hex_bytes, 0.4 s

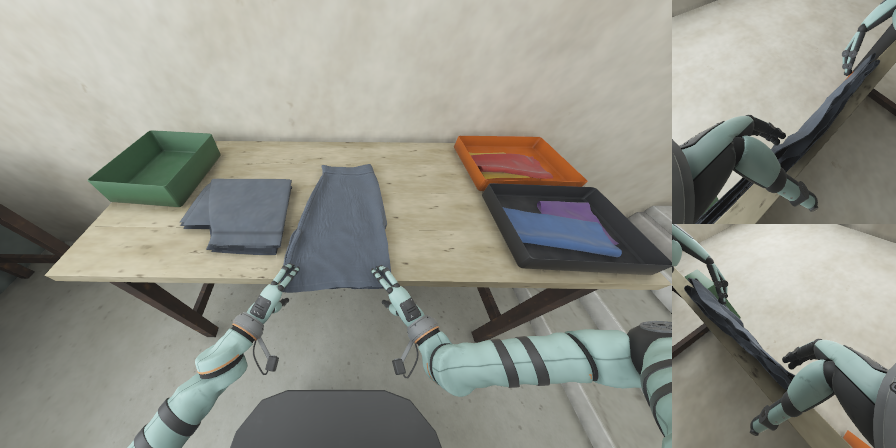R 110 526 233, -34 64 69, -29 -77 58, 79, tips 12 -7 104, 18 85 106, 3 85 105. L -114 527 238, 33 65 69, -28 76 -58, 79, tips 13 7 104, 18 -85 106, 4 -85 106. Base. Head 0 40. Camera 1317, 0 77 64, 100 0 0

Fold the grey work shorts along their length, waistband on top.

8308317ED8037EC8146588028BD8047FF74680180075D8008527D67D68167E27F66408027428047FF8B77FD8008C4801800800800800800
